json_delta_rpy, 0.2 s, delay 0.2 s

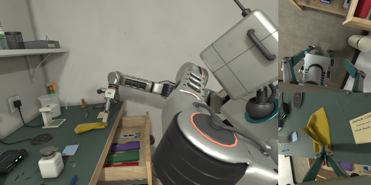R 833 -421 882, 25 52 -82, 3 -85 -53, 2. L 421 -39 898, -5 0 -100, 0 -100 0, 144. Camera 562 499 1266, 6 -97 -25, -99 -4 -10

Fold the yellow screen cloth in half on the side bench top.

{"right": {"position": {"x": -0.2, "y": 3.0, "z": 2.0}, "rotation": {"roll": 0.5, "pitch": 0.1, "yaw": 0.0}, "grip": 0.14}}
